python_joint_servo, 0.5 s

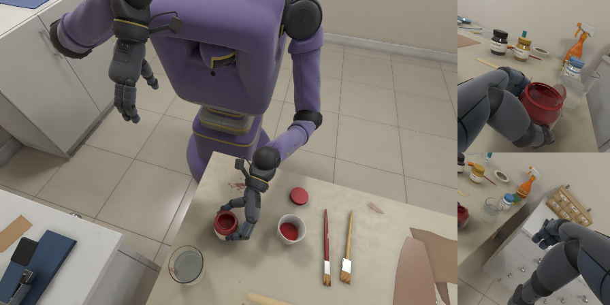R joints 102 11 -58 102 54 -116 72, 538 -26 297, 0 0 -100, 100 0 0, 83, tips 17 -11 104, 26 92 107, 7 92 107. L joints 31 21 -19 102 7 -49 90, 667 207 45, 56 -63 -53, -75 -66 -2, 53, tips 17 -5 106, 26 -74 107, 7 -74 107. Torso joints 205. Camera 841 268 649, -54 -17 -83, -31 95 0
right.servo_j([1.780, 0.191, -1.018, 1.780, 0.945, -2.019, 1.254])
right.gripper.move(0.083)
right.move_thumb(0.017, -0.011, 0.104)
right.move_index(0.026, 0.092, 0.107)
right.move_middle(0.007, 0.092, 0.107)
left.servo_j([0.548, 0.373, -0.335, 1.780, 0.116, -0.848, 1.566])
left.gripper.move(0.053)
left.move_thumb(0.017, -0.005, 0.106)
left.move_index(0.026, -0.074, 0.107)
left.move_middle(0.007, -0.074, 0.107)
torso.move(0.205)

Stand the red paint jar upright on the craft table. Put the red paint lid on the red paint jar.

right.servo_j([1.779, 0.191, -1.019, 1.779, 0.945, -2.018, 1.253])
left.servo_j([0.537, 0.368, -0.334, 1.758, 0.108, -0.818, 1.563])
left.gripper.move(0.038)
left.move_thumb(0.019, -0.039, 0.100)
left.move_index(0.026, -0.050, 0.102)
left.move_middle(0.007, -0.061, 0.105)
